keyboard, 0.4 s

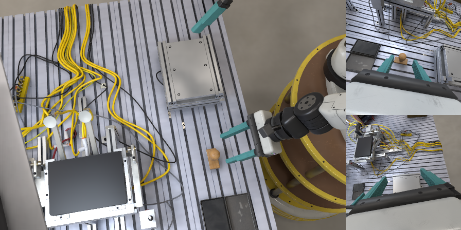R 38 692 540, -55 82 -17, -30 0 95, 109. L 150 933 256, -66 74 -10, -16 -1 99, 61. Camera 1037, -1 93 36, 100 1 0

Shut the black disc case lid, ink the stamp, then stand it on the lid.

L> a3 f4
